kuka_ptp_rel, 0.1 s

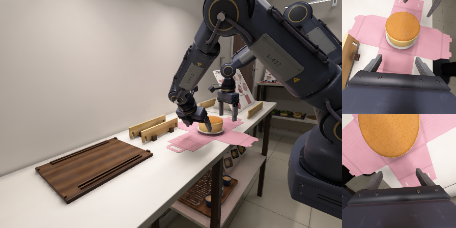R joints -27 45 -13 91 -14 53 141, 491 -79 901, -2 -3 -100, 91 -41 0, 94. L joints 18 39 13 97 17 42 77, 512 132 902, 11 -63 -77, -99 -16 -2, 94. Torso joints 505. Base. Camera 58 739 1179, 69 -67 -28, -71 -71 -4

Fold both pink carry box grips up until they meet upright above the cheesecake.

R: PTP_REL {A1 1.99, A2 -0.71, A3 0.33, A4 0.09, A5 -0.52, A6 -0.19, A7 -3.96}
R: GRIP(91.5)
L: PTP_REL {A1 -2.71, A2 -0.48, A3 -2.88, A4 -1.18, A5 -3.50, A6 1.42, A7 2.35}
